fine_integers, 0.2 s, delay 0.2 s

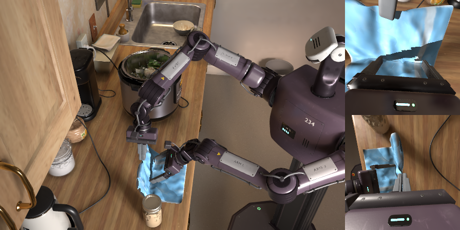R 578 -346 1029, 18 18 -97, 71 -70 0, 2. L 526 -335 927, 54 -52 -66, -70 -72 0, 110. Camera 1033 453 2079, -44 -59 -67, -80 60 0
57765,-34605,102944,-27906,-11625,-3606,159,52577,-33478,92655,24213,-9838,10913,10994

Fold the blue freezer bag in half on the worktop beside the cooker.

54563,-31478,103851,-28076,-11885,-3859,90,52623,-33387,92221,24280,-9861,10800,11000
